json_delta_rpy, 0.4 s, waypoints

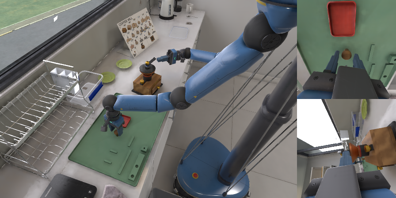R 598 -92 1032, 58 82 0, 0 0 -100, 0. L 544 448 897, 0 0 -100, -100 0 0, 45. Base. Camera 91 845 1737, 37 -59 -71, -84 -54 1

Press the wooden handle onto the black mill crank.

{"left": {"position": {"x": -0.8, "y": -0.3, "z": -11.0}}}
